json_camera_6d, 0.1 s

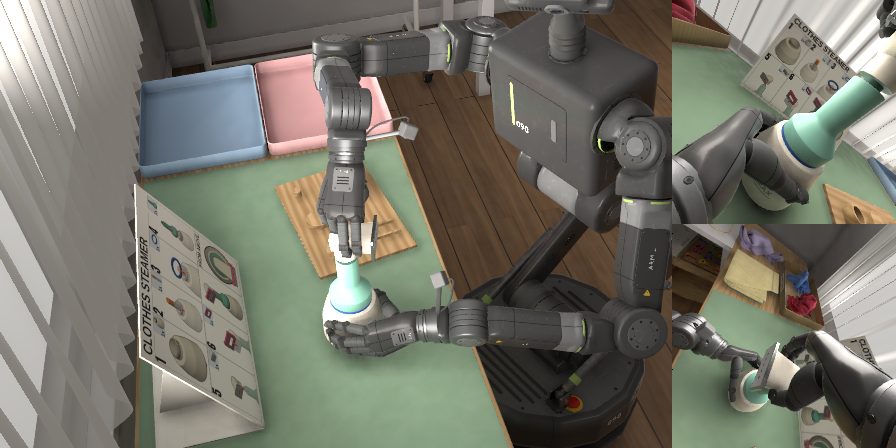R 35 23 1349, 11 71 70, -20 70 -68, 48, tips 15 15 124, 24 77 125, 7 77 125, -10 43 56, -22 41 51. L 31 166 1475, -63 -26 73, 73 -51 46, 96, tips 16 18 120, 22 -100 126, 5 -101 127, -12 -103 122, -28 -98 106. Base. Camera 1192, -9 -72 -68
{"right": {"position": [0.035, 0.023, 1.349], "rotation": [0.975, 0.065, -0.214, -0.197, 0.704, -0.683], "gripper": 0.048, "thumb": [0.015, 0.015, 0.124], "index": [0.024, 0.077, 0.125], "middle": [0.007, 0.077, 0.125], "ring": [-0.010, 0.043, 0.056], "little": [-0.022, 0.041, 0.051]}, "left": {"position": [0.031, 0.166, 1.475], "rotation": [-0.252, -0.824, -0.507, 0.731, -0.506, 0.458], "gripper": 0.096, "thumb": [0.016, 0.018, 0.120], "index": [0.022, -0.100, 0.126], "middle": [0.005, -0.101, 0.127], "ring": [-0.012, -0.103, 0.122], "little": [-0.028, -0.098, 0.106]}, "base": [0.000, 0.000, 0.000]}

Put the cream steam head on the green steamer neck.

{"right": {"position": [0.034, 0.026, 1.353], "rotation": [0.974, 0.065, -0.215, -0.197, 0.706, -0.680], "gripper": 0.033, "thumb": [0.016, 0.029, 0.122], "index": [0.023, 0.070, 0.124], "middle": [0.006, 0.070, 0.123], "ring": [-0.010, 0.043, 0.056], "little": [-0.021, 0.041, 0.051]}, "left": {"position": [0.031, 0.167, 1.477], "rotation": [-0.263, -0.819, -0.510, 0.729, -0.515, 0.452], "gripper": 0.088, "thumb": [0.014, 0.004, 0.124], "index": [0.020, -0.086, 0.129], "middle": [0.004, -0.092, 0.126], "ring": [-0.011, -0.096, 0.123], "little": [-0.028, -0.098, 0.106]}, "base": [0.000, 0.000, 0.000]}
